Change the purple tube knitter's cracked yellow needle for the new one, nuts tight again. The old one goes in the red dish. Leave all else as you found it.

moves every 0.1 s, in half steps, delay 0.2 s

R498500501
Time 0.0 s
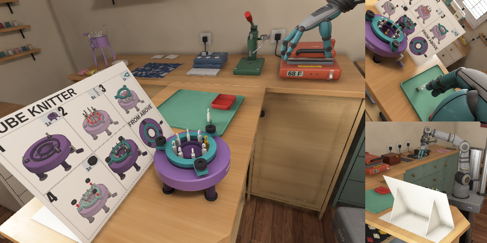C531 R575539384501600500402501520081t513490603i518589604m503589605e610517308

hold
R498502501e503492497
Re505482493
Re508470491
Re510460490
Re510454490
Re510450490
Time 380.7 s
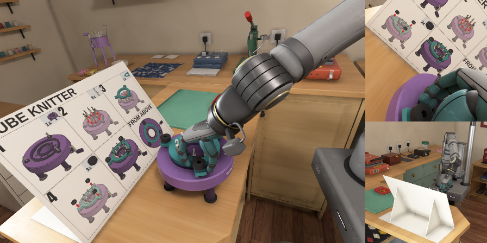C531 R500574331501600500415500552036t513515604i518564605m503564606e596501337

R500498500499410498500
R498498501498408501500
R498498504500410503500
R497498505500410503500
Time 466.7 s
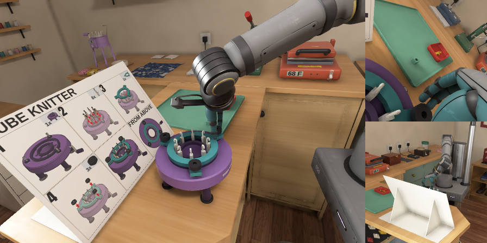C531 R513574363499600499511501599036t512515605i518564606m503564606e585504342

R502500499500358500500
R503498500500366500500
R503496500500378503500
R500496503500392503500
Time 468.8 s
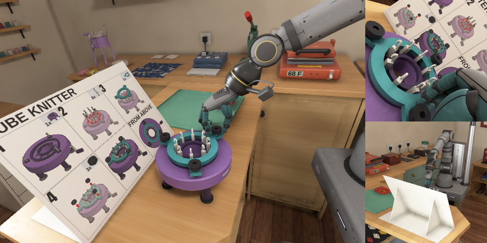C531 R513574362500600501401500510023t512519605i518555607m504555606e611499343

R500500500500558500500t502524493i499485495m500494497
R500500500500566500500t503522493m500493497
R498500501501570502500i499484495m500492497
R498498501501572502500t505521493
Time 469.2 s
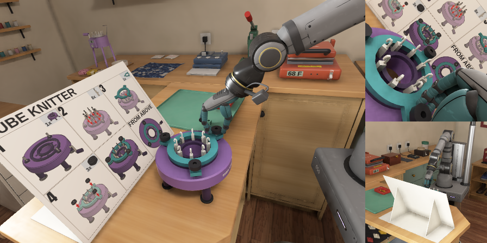C531 R513574361501600500405501531020t511522605i518554606m503555606e611499342

R498498501501584502500i499483494
R500498503501598502500
R498498504501608502500
R497498503501614502500
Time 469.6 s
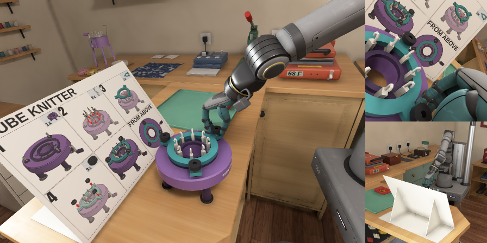C531 R513574362501600499426501567019t511523604i518555606m503555606e608499340

R498500501501614502500
R498500501501614502500
R498500501503614500500
R500500503502616499500
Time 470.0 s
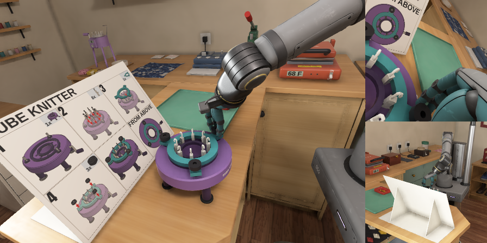C531 R513574362500600499480501598019t511522604i519554606m503554605e597501342

R501500502502616499500
R500500500500612500500
R500500500500582500500
R500500500500548500500
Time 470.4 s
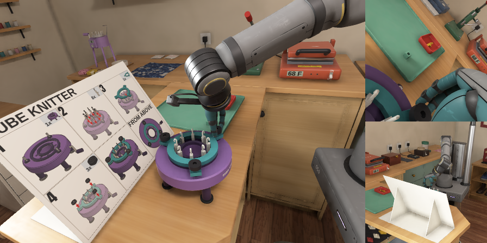C531 R513574363499600500542501591019t511522604i519554606m503554605e582506343

hold
hold
hold
hold
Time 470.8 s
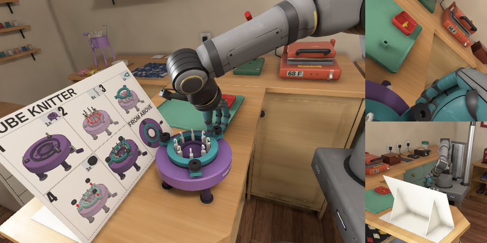C531 R513574363499600500566501575019t512522604i519554606m503554605e575510344

Rt503512497i499490497m501496498
Rt500501500i500499500m500499500
Rt500499500i500501500m500501500
Rt500499500i500501500m500501500
Rt500498500i500502500m500502500
Rt500497500i500502500m500502500
Rt501493500i499509499m500508499
Rt501495500i499507499
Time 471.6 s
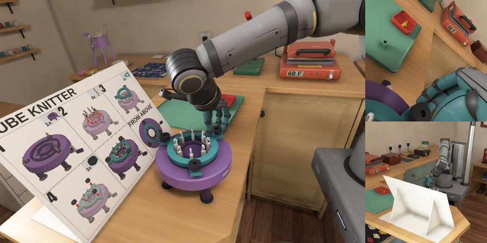C531 R513574363499600500566501575024t511520605i519557606m503557606e574510344

Ri499505499
hold
R498498501500480500500
R498498501500438500500i500499500
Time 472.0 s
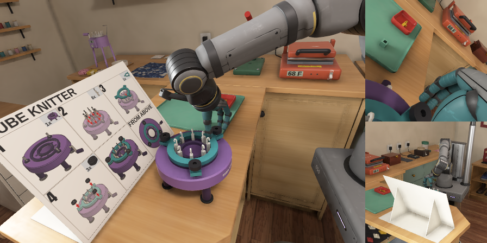C531 R513574363499600500566501575036t512515605i518564605m503564605e574510344

R498498501500398500500
R500498500500372500500
R502498499502362499500
R502498499502358499500
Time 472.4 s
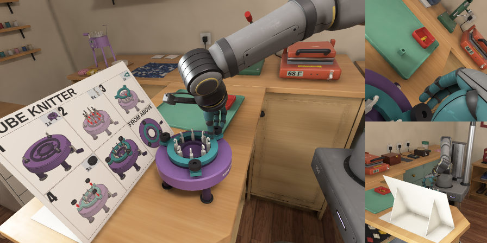C531 R513574363499600499536501593037t512515605i518564605m503564605e579507343

R500498497502358499500
R502500499500358500500
R502500499500364500500
R502498499498374501500
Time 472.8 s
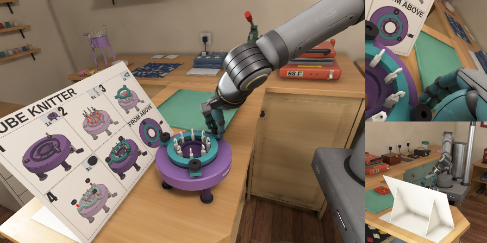C531 R513574362501600499458501591037t512515605i518563605m503564605e597501341

R501496502500388503500
R500496503500398503500
R497496505501412504500
R497496505501440504500
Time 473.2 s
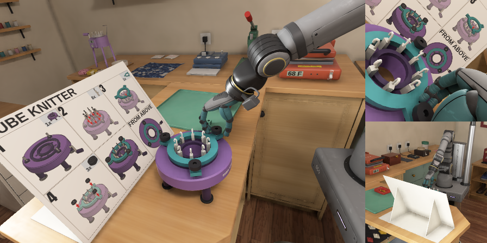C531 R514574361502600499409502542037t512515605i518563605m503564605e609499341

R495496504500468503500
hold
hold
R498500501500498500500
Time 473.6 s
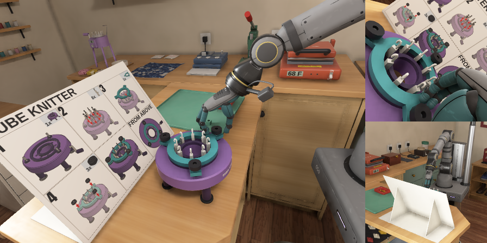C531 R514574361501600500401500511037t512515605i518563605m503564605e611499343

hold
hold
Rt500501500
Rt500506500i500495500m500496500
hold
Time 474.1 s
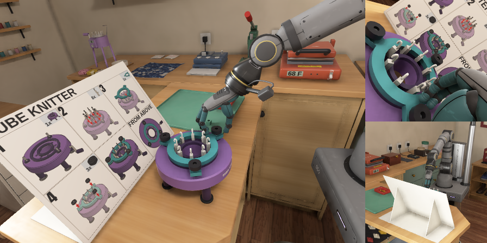C531 R513574361500600500401500510037t512515605i518563605m503564605e610499343

Rt500505500i500495500m500496500
Rt500505500i500495500m500496500
Rt500500499i500495500m500496500
Rt500500499i500495500m500496500
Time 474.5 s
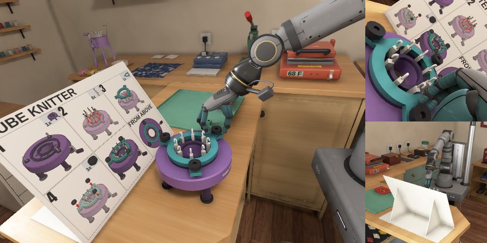C531 R514574361501600500401500510027t513520605i518558605m503560605e610499343

Rt500499500i500499500m500496501
Rm500496500
R501500502500514500500i500501500m500495500
R501500502500534500500t500502500i500498500m500499500
R500500500500554500500t501510498i500493498m501497499
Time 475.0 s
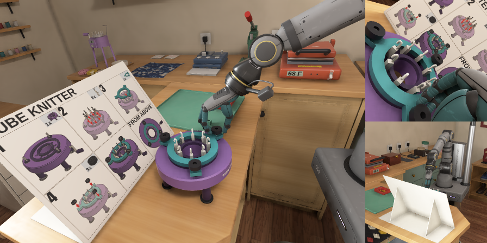C531 R513574361500600500401500510024t512519605i518555606m503555606e610499343

R500500500500564500500t502517495i499488496m501494497
R498500501500570500500t502520493i499486495m501492496
R498500504500570500500t502518494m500491496
R498498504501580502500t502516495
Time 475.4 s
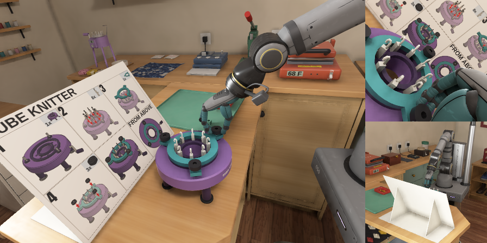C531 R513574361501600500406501533020t513523604i518554605m504556606e611499341

R498498504501594502500
R498498504501606502500
R499498506501612502500
R501498504501614502500
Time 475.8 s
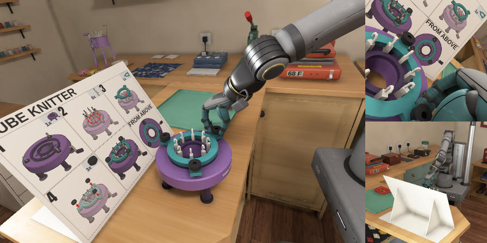C531 R513574361501600499428501570018t513523604i518553605m503555605e607499340

R500498503501614502500e409522502
R501498502500614500500
R501500502502614499500
R501500502502614499500
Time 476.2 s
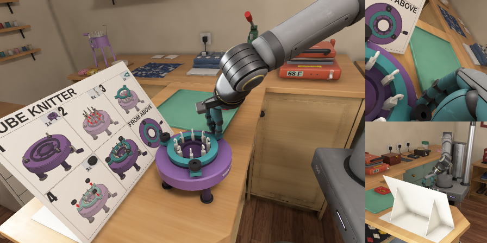C531 R513574362499600499483501599018t513523604i518553605m503555605e594501342

R501500502502612499500
R502500499500590500500
R502500499500556500500
hold
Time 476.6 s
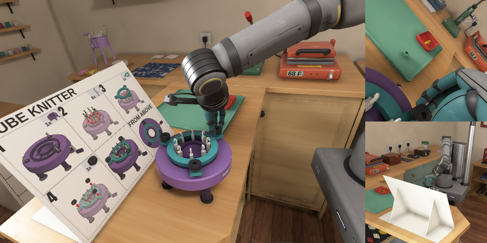C531 R513574363499600500546501589018t513523604i518553605m503555605e579507342

hold
Rt500517495
hold
Rt500512496i499491497m501495498
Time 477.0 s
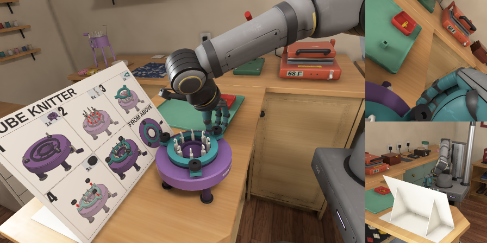C531 R513574363499600500566500575018t513523604i518553605m503555605e574510343

Rt500504499i500498499m500498499
Rt500499500i500501500m500501500
Rt500499500i500501500m500501500
Rt500498500i500501500m500501500
Rt500497500i500502500m500502500
Rt500494500i500507500m500506500
Ri499508500m500507500
Ri499507500m500505500
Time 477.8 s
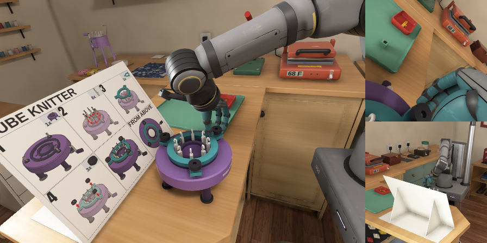C531 R513574363499600500566501575024t513521604i519556605m503558605e574510343

Ri499503500
R500500503500490500500
R498500501500452500500t499499501i500499500
R498500501500410500500
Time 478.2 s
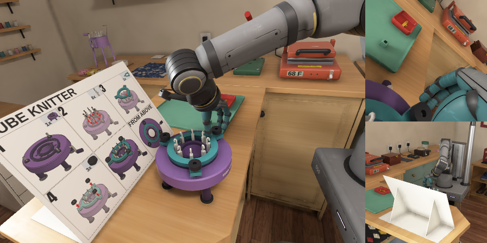C531 R513574363499600500566501575036t513516604i518564605m503564605e574510343

R500498500500378500500
R502498499500364500500
R502498499502358499500
R502498499502358499500
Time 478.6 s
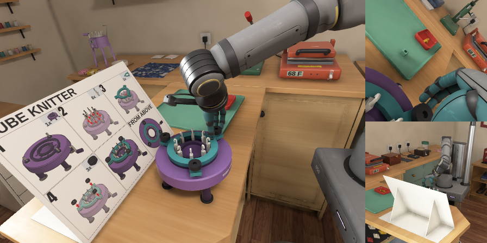C531 R513574363499600499533501595037t513515605i518564605m503564605e582506342

R502498499502358499500
R502498499500360500500
R502498499498370501500
R501498502500384503500
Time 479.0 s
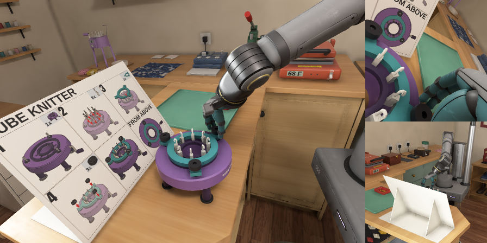C531 R513574362501600499455501589036t512515605i518563605m503564605e600500341

R500496503500396503500
R498496504500406503500
R497496505500430503500
hold
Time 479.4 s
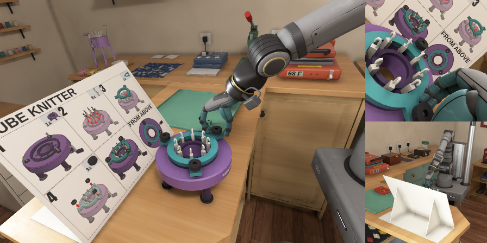C531 R514575361502600500408502540036t512515605i518563605m503564605e610499341

hold
hold
hold
hold
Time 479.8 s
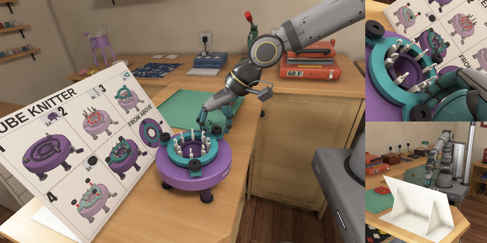C531 R514574361501600500401501511036t512515605i518563605m503564605e610499343

Rt500506500i500496500m500495500
Ri500495500
Rt500506500i500495500m500494500
Rt500506500i500495500m500494500
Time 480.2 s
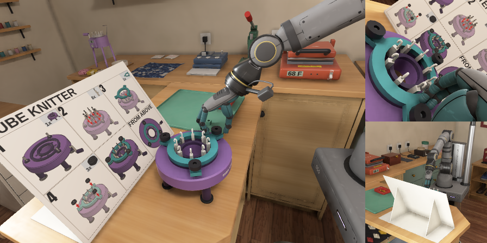C531 R514574361501600500401501510032t512517605i518562605m503562606e610499343

Rt500506500i500495500m500494500
Rt500501500i500495500m500494500
R498500501500508500500t500504498i500498499m500498499
R498502501500528500500t501513496i500494498m501497498
